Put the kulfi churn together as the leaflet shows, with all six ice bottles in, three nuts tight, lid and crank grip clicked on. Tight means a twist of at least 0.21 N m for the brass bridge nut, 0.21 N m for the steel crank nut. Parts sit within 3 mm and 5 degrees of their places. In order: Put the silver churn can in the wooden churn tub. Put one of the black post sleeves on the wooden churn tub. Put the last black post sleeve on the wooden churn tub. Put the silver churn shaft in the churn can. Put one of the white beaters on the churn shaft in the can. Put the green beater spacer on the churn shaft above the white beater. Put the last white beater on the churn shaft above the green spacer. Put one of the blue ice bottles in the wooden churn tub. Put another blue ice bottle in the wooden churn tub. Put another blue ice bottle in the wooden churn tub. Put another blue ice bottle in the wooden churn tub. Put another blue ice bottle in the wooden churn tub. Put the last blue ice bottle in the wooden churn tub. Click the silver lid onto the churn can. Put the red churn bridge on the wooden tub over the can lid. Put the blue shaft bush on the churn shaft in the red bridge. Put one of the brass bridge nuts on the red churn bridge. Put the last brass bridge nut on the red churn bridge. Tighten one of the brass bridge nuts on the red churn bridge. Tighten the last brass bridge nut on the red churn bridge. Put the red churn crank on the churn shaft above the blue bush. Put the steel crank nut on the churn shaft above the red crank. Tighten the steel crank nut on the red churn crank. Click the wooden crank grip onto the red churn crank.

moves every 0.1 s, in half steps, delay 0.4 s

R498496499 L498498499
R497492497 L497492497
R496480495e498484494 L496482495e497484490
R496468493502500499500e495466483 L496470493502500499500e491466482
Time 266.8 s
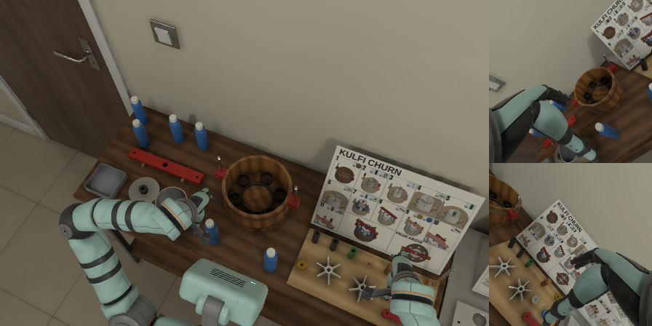C560 R576760323498600500534501594081t513490603i518589604m503589605e592772261 L462759363497600501466500406081t513510603i518411604m503410605e387744352

R493456490e494454479 L495460489e490454480
R493452492e493448483 L495454491e492450481
R495446497e493444490 L497448497e494448481
R498446501502500499500e494446493 L498448501e497448482
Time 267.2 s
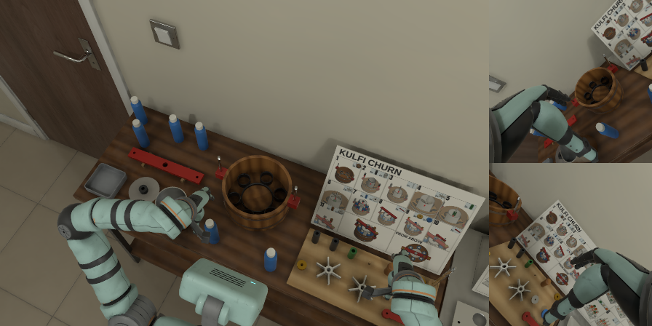C560 R576756322498600500534500594081t513490603i518589604m503589605e592768259 L462756363497600501466500406081t513510603i518411604m503410605e386740349

R498452501e495450489 L498454501502500499500e496452487
R498456499e494450485 L498458499e495454489
R497456497e494450485 L498458499e497454488
R498456499e495450489 L498458499e497454488
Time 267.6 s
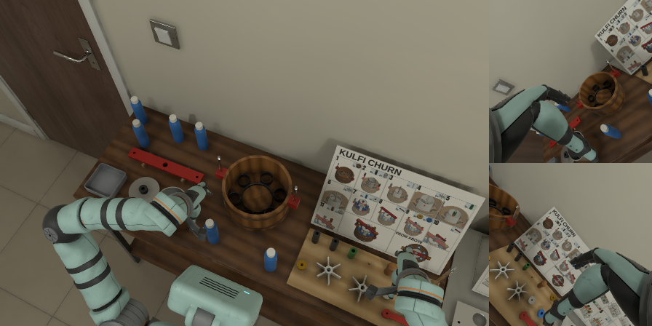C560 R576747321498600501533500594081t513490603i518589604m503589605e590759256 L461746361497600502466501406081t513510603i518411604m503410605e384731345

R498456499e493450492 L498456499e497454488
R498458501e495452491 L498460501e497456488
R498458501e494452493 L498460501e499456490
R498460499e495454491 L498460499e499458490
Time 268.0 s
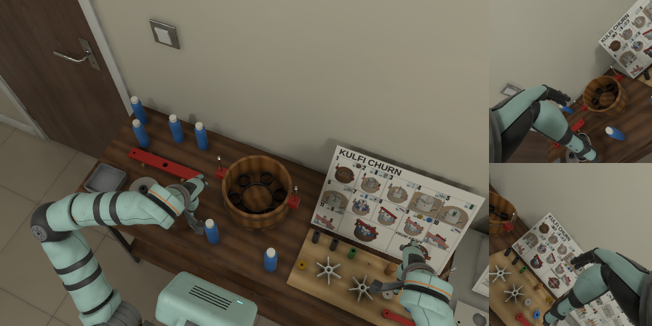C560 R576737321499600501534499594081t513490603i518589604m503589605e589748253 L461737361497600502466501406081t513510603i518411604m503410605e383719341

R498460499e494454493 L498460499e499458490
R498460501e494456495 L498462501e500460492
R496462501500500500500e495456497 L498462501e500460494
R498460501e495454497 L498460501e500458492
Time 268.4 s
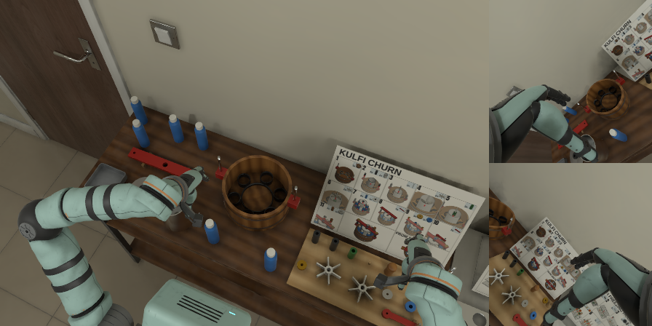C560 R576728321499600501533499594081t513490603i518589604m503589605e587737250 L461728362497600502466501406081t513510603i518411604m503410605e383709338

R498456501e494454495 L498458501e502456491
R498458499e495454497 L498460501e500458492
R498460499e495456497 L498460501498500501500e502458493
R498460501500500500500e495454497 L498460501e502458493
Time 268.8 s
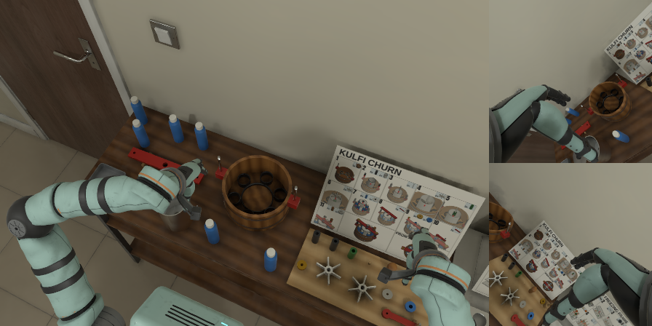C560 R576720321498600501533500594081t513490603i518589604m503589605e586727248 L462719362497600502466501406081t513510603i518411604m503410605e383699336

R499466502498500501500e494456495 L498466501e499462496
R499474502e496462495 L498474501e497466497
R498484501e499478496 L499486502e500480500
R498494501e498490501
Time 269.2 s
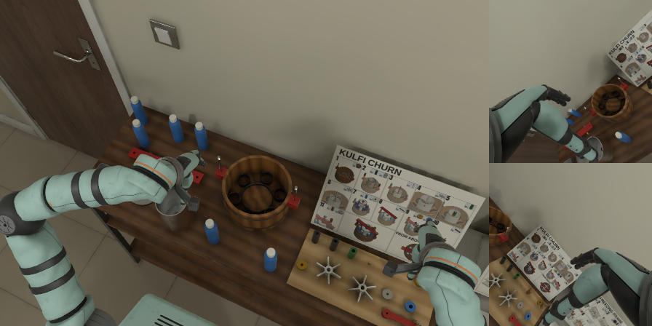C560 R576711322498600501534500594081t513490603i518589604m503589605e585717246 L462711362497600501466500406081t513510603i518411604m503410605e383689333

Re499500504
hold
hold
hold
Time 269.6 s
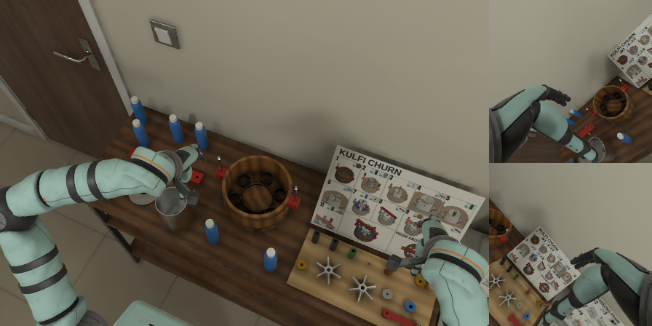C560 R576707322498600500534501594081t513490603i518589604m503589605e584709245 L462707363497600501467500406081t513510603i518411604m503410605e382682333

B501502499
B504510497
B509522493
L488500508498500499500 B514535488
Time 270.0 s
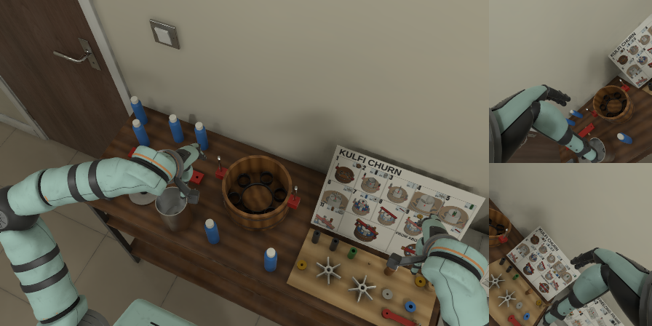C560 R577708323498600500534501594081t513490603i518589604m503589605e584709245 L462707363497600501466500406081t513510603i518411604m503410605e383682333

B519545485
B521551483
B521552483
B520548484
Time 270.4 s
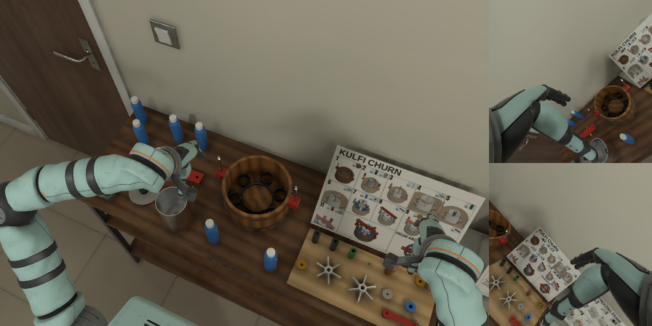C560 R574708324498600501535500594081t513490603i518589604m503589605e580709247 L460706366496600502465500406081t513510603i518411604m503410605e379683337

B517540486
B512529490
B506515495
hold
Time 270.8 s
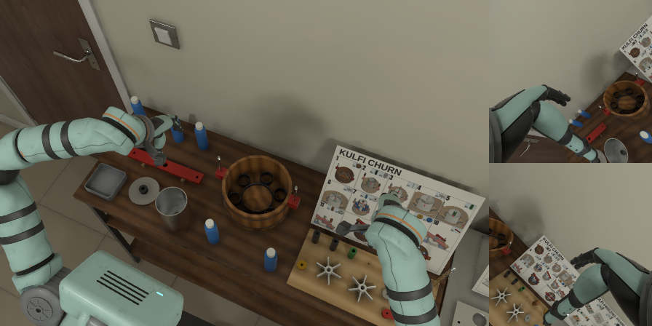C560 R557707337499600500540501592081t513490603i518589604m503589605e563709257 L445707385498600500460499408081t513510603i518411604m503410605e367683356

hold
R504498493500500500500
hold
hold
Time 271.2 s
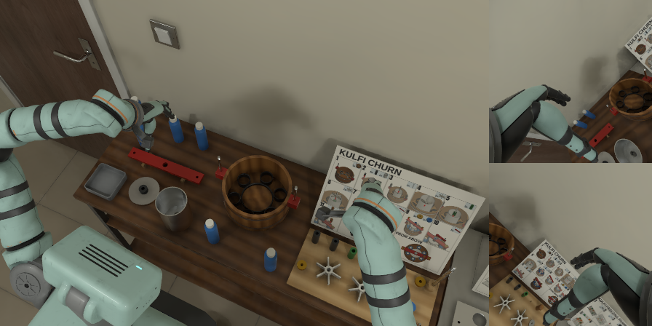C560 R551707342499600500542501591081t513490603i518589604m503589605e553709262 L441707393498600500458499409081t513510603i518411604m503410605e361682368

hold
hold
hold
L498500494
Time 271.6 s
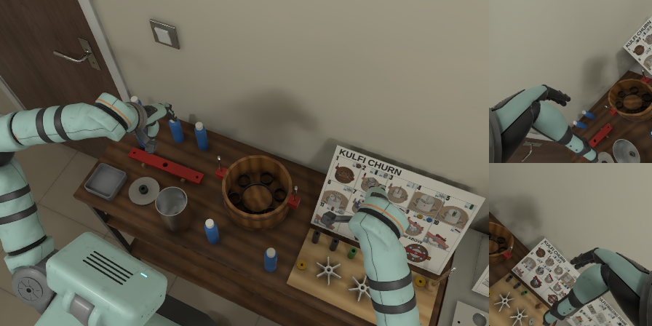C560 R553707340498600500542501591081t513490603i518589604m503589605e553709263 L443707391497600501458500409081t513510603i518411604m503410605e360682368

L493522498500502500500
L488546501498504501500
L483572505498504501500
L479592506498506501500
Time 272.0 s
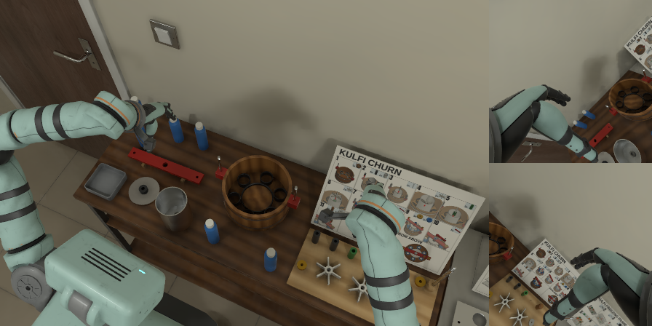C560 R552707341498600500542501591081t513490603i518589604m503589605e553709263 L442707392497600501458500409081t513510603i518411604m503410605e360682368

L478598504498508501500
L478596504496508501500
L478598504496506501500
L478600504496506501500
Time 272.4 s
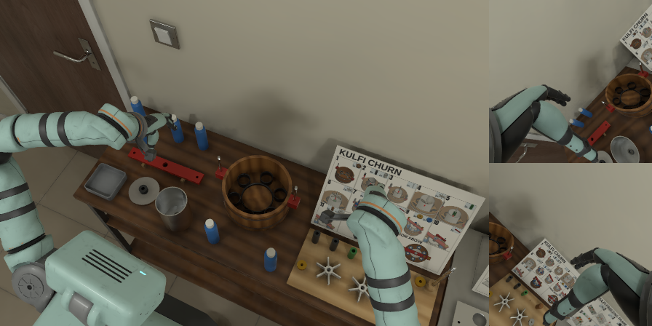C560 R553707341498600500542501591081t513490603i518589604m503589605e553709263 L440720392497600500455499411081t513510603i518411604m503410605e357687371

L478600504499506502500
L477602507499506502500
L479602506496508501500
L482600503498508501500
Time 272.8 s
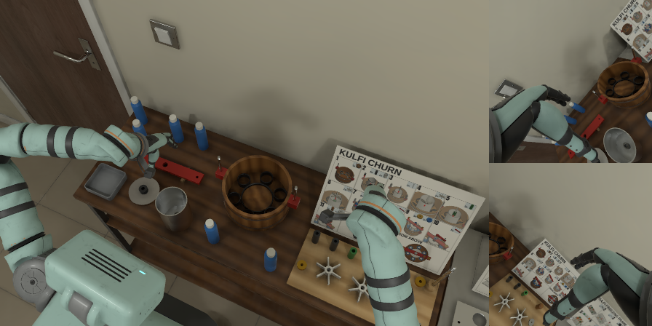C560 R552707341498600500542501591081t513490603i518589604m503589605e553709263 L436743393496600498451496413081t513510603i518411604m503410605e350696376

L488598501498506501500
L492598500498506501500
L494594500498506501500
L493586498498506501500
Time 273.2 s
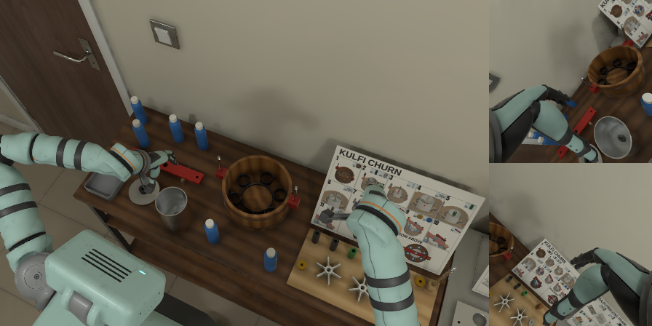C560 R552707341498600500542501591081t513490603i518589604m503589605e553709263 L431766395494600497446494416081t513510603i518411604m503410605e346707380

L493568498498504501500e508534512
L495546497500504500500
L497522497
hold
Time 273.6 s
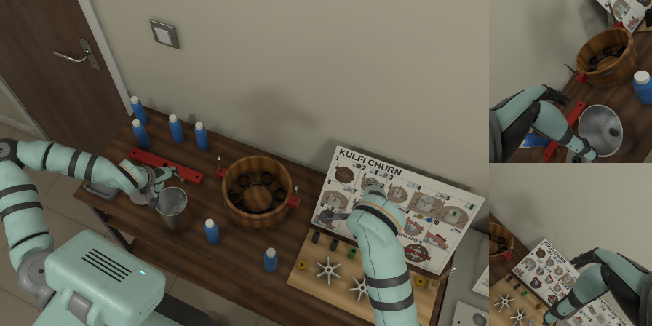C560 R552707341498600500542501591081t513490603i518589604m503589605e553709263 L430788395493600495442492419081t513510603i518411604m503410605e346718384

hold
hold
hold
hold
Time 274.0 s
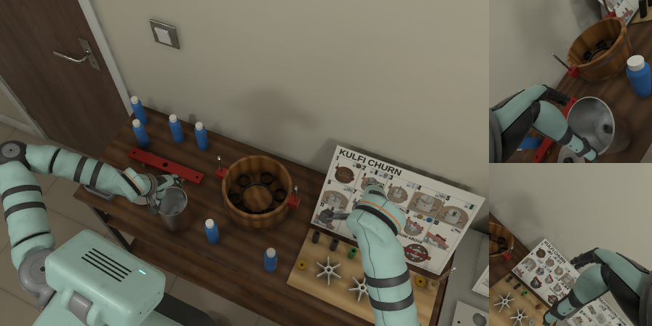C560 R552707341498600500542501591081t513490603i518589604m503589605e553709263 L429797395492600495440492420081t513510603i518411604m503410605e347724386

L498494499
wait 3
Lt500501500i500499500
Lt500506498i500493497m500496498
Lt499513493i500490494m500489494
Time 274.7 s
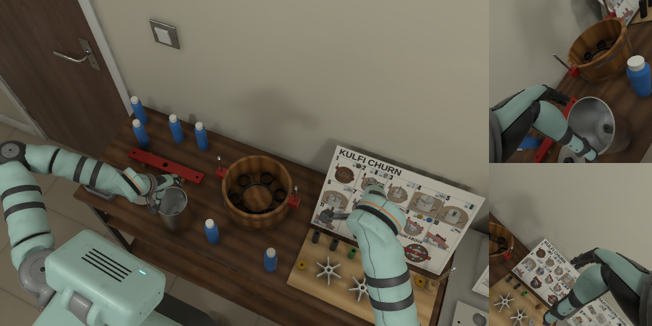C560 R552707341498600500542501591081t513490603i518589604m503589605e553709263 L429797395492600495440492420081t513510603i518411604m503410605e347724386

Lt500517489i500483489m500484490
Lt499515489i500484488m500484489
Lt499509491m500489491
Li500496494
Li500497496m500497497
Lt502501499
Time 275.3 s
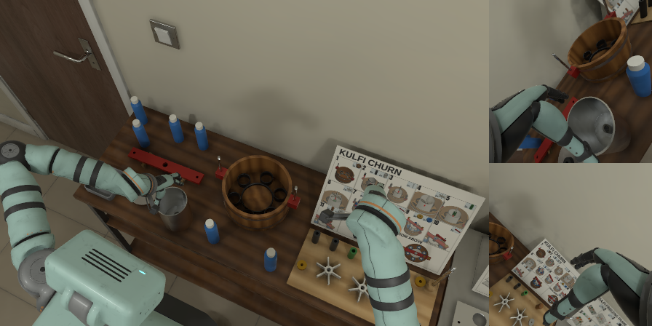C560 R552707341498600500542501591081t513490603i518589604m503589605e553709263 L429797395492600495440492420081t512522598i518403600m503401600e347724386

L499508498t502496504i500504503m500505504
L499524498i500504504m500505504
L499538498t500496504i500504504m500505504
L501544498i500503502m500503502
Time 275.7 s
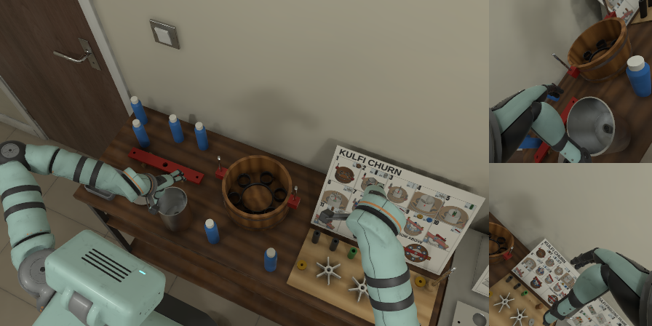C560 R552707341498600500542501591081t513490603i518589604m503589605e553709263 L429797395492600495440492420081t511531589i518392591m503390591e347724386

L502540499499500498500t500498502
L501530502t500500501i500502501m500500501
L500518500t500496502i500506503m500503501
Lt500500499i500499500m500500501
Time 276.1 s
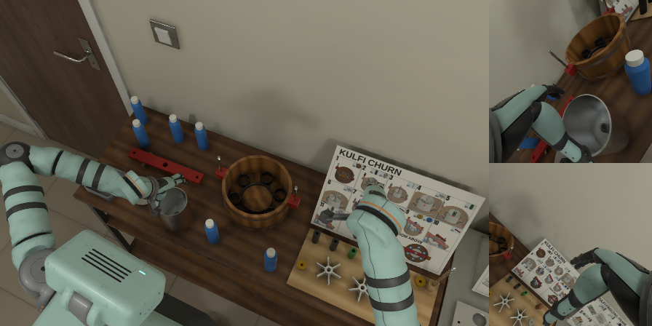C560 R552707341498600500542501591081t513490603i518589604m503589605e553709263 L429802395492600495440491420081t513527593i518394593m503394595e348727387

Lt500496502i500502501m500502501
hold
hold
Lt500497502
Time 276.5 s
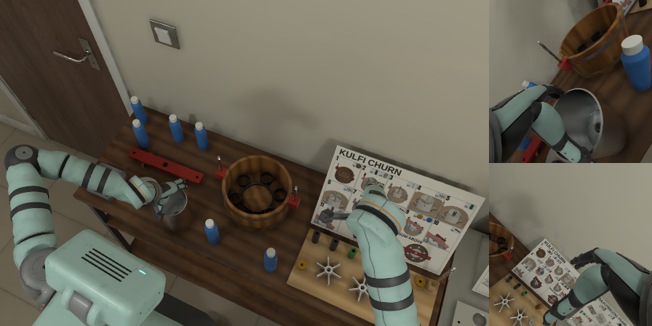C560 R552707341498600500542501591081t513490603i518589604m503589605e553709263 L430809395493600495440491420081t513525595i518398595m503396596e349732388

Lt500497502i500501501m500502501
Lt500497502
Li500502501m500502501
Lt500497501i500502501m500502501
Lt500497501i500502501
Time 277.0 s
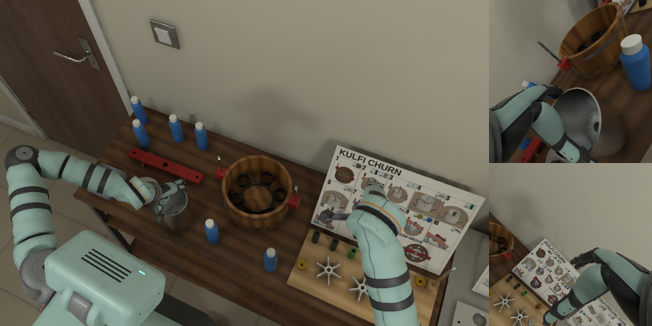C560 R552707341498600500542501591081t513490603i518589604m503589605e553709263 L430809395493600495440491420081t513522596i518400596m503398597e349732388

Lt500497501
Lt500497502i500502501m500501501
Lt500496502m500502501
Lt500495502i500503502m500502501
Lt500494502i500504502m500503501
Lt500493503i500505503
Lt500493503i500506503m500503501
Lt501492503i500507503m500503501
Lt501490504i500508504m500503502
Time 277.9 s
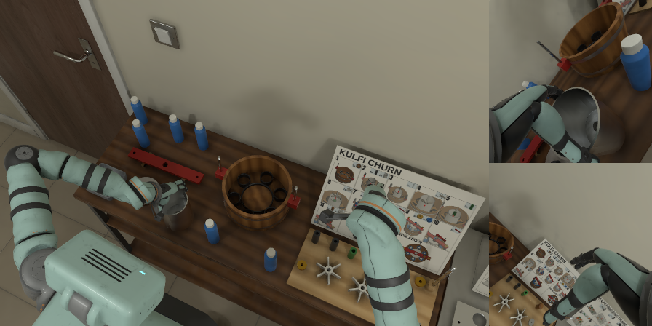C560 R552707341498600500542501591081t513490603i518589604m503589605e553709263 L430809395493600495440492420081t513517599i518403599m503403600e349732388

Lt501489504i500509504m500503502
Lt501487504i499510504m500503502
Lt501485504i499512504m500504501
Lt501484504i499513504m500504501
Lt501483504m500505501
Lt501482504i500513504
Lt501481505i500514505
L498490499i500515505m500506501
L498474499t501480504i499516505m500507501
L500450500t500478505
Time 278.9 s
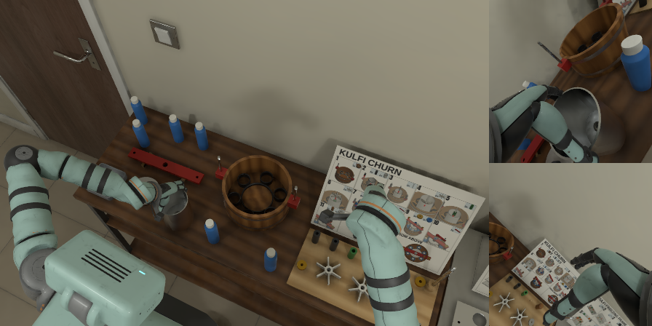C560 R552707341498600500542501591081t513490603i518589604m503589605e553709263 L430809395493600495440492420081t513515600i517405600m503407602e349732388

L501430498500504500500t500477504i499516505
L507414496500508500500
L518406499500510500500e507446489
L535408504500510500500e522448496
L555418509500510500500i499518505m501508502
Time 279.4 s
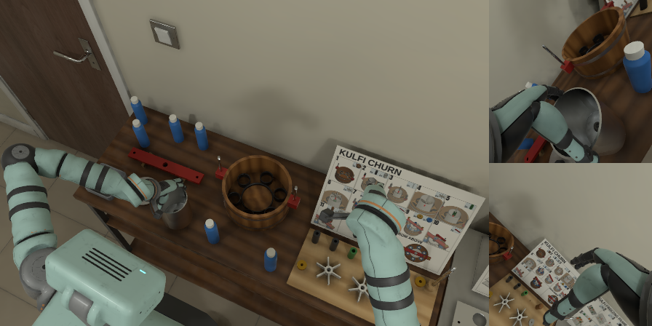C560 R552707341498600500542501591081t513490603i518589604m503589605e553709263 L430804396493600495440492420081t513515601i518405600m503407602e348729387

L573436514500510500500
L584456517500510500500
L591474519500508500500
L592486523501508498500
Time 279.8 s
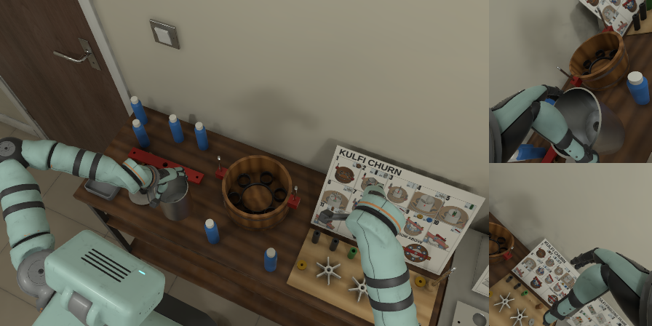C560 R552707341498600500542501591081t513490603i518589604m503589605e553709263 L434786396493600495435492425081t513513601i518404600m503406602e349718385

L595492524501508498500t499480504m501510502
L596492522501508498500
L600490521501508498500
L600492522503508497500
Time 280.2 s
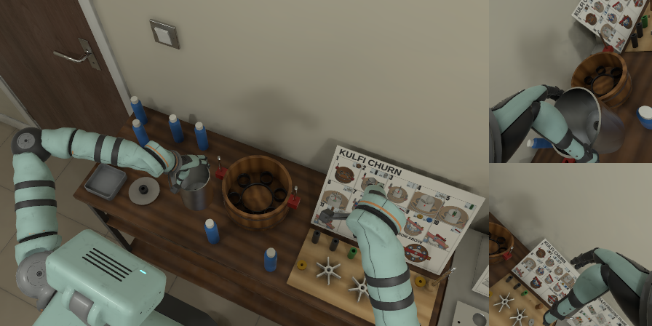C560 R553707341498600500542501591081t513490603i518589604m503589605e553709263 L452776400491599495430490430081t514513602i518404599m503405602e365714389

L599494523503508497500
L594498522501510498500
L575520520501508498500
L543556512
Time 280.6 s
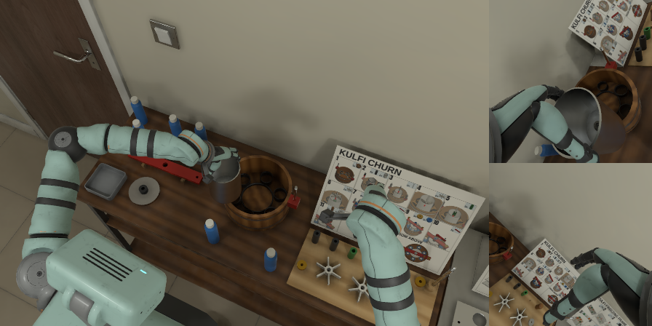C560 R553707341498600500542501591081t513490603i518589604m503589605e553709263 L475775405491599495425490434081t513514601i518405600m504406603e386717390

R494496500 L518578505
L502586501e514548498
L496576499e506540498
L493554498502500499500
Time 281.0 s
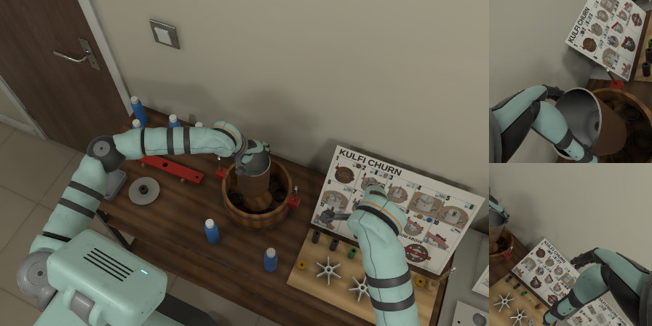C560 R553707341498600500542501591081t513490603i518589604m503589605e553709263 L495776410491599495421490440081t513515601i518405600m504407603e406724387

L494532495
hold
L495498497
hold
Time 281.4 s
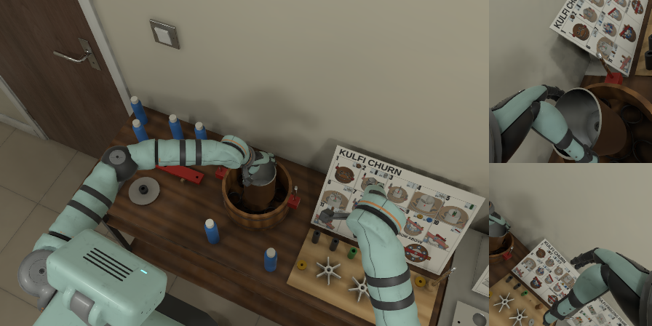C560 R552707341498600500542501591081t513490603i518589604m503589605e553709263 L498794411492600496421491440081t513515601i518406600m504407603e410734386

Lt501478504i498517505m500508501
hold
hold
L496494499
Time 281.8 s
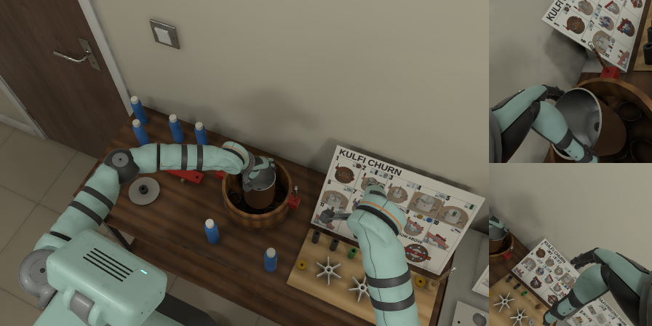C560 R553707341498600500542501591081t513490603i518589604m503589605e553709263 L498799411491600497421491440081t513515601i518406600m504407603e410736386

hold
hold
hold
L495496497t499480503i499519505m501509501
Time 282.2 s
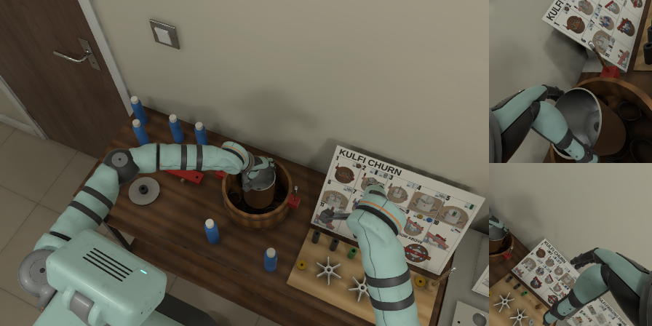C560 R553707341498600500542501591081t513490603i518589604m503589605e553709263 L498799411491600497421491440081t514514601i517405600m503407603e410736386

L493500496
L491504497
L489504497
L491504497t498481503i499520506
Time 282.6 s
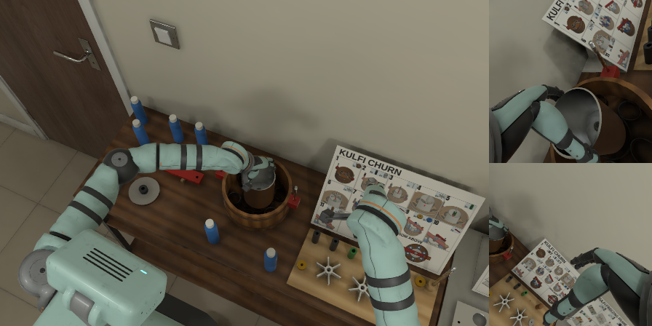C560 R553707341498600500542501591081t513490603i518589604m503589605e553709263 L498799411491600497421491440081t514514601i517404600m503406603e410736386

L493504498
L495506497
L495506497
L496506499501500498500t498482503i499521506m502510501
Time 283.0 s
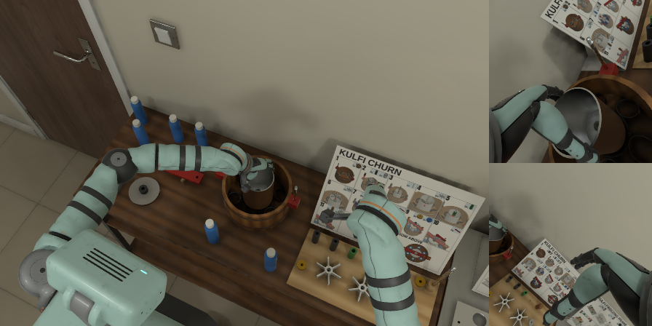C560 R553707341498600500542501591081t513490603i518589604m503589605e553709263 L496800411491600497421491440081t514513602i517404599m503406602e408737387

L494504500501500496500
L493502498
hold
hold
